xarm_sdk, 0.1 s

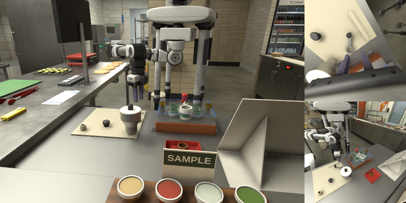R 680 -45 109, 0 0 -100, -99 16 0, 34. Base. Camera 1449 338 418, -87 -35 -36, -38 93 1
arm.set_servo_cartesian([679.6, -44.9, 109.4, 179.9, 0.1, -98.9])
arm.set_gripper_position(265)
base.move(0.0, 0.0, 0.0)

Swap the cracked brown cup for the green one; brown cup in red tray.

arm.set_servo_cartesian([680.0, -62.5, 101.9, 179.9, 0.1, -72.4])
